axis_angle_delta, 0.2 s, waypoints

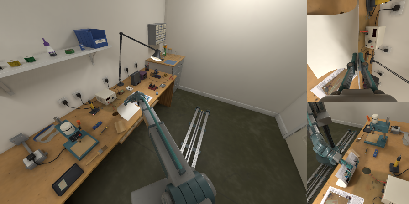R 871 153 144, 59 52 -62, 46 41 79, 1. Base. Camera 35 143 816, 72 -24 -66, -32 -95 0

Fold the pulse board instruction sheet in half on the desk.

position: -0.1 -0.1 -1.5; rotation: 0.67 -0.75 -0.02 12.1; gripper: 0.0
base: 0.0 0.0 0.0
